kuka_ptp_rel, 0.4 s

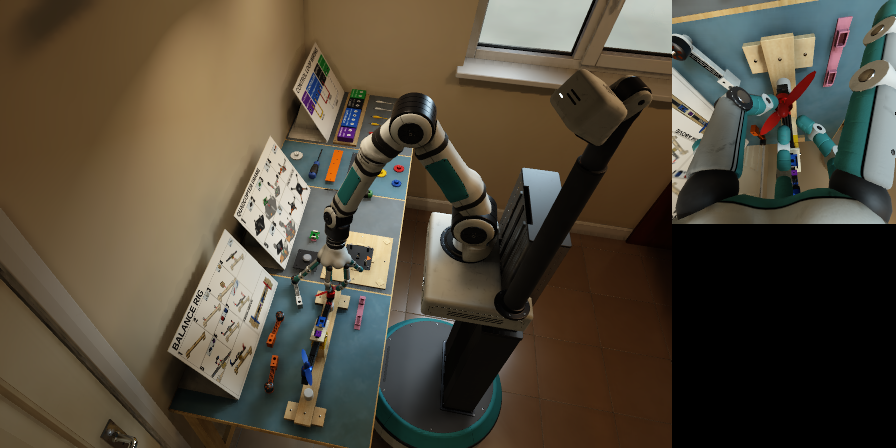R joints 1 29 132 47 27 -164, 438 77 131, 0 33 -94, -48 83 29, 33, tips 0 -25 146, 112 -36 130, 14 20 146, -14 19 147, -110 -35 132. Torso joints 780. Base. Camera 279 887 1378, 12 -64 -76, -98 -19 1

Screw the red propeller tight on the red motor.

PTP_REL {A1 -0.36, A2 1.27, A3 -0.29, A4 1.85, A5 -0.76, A6 -2.35}
GRIP(33.3)
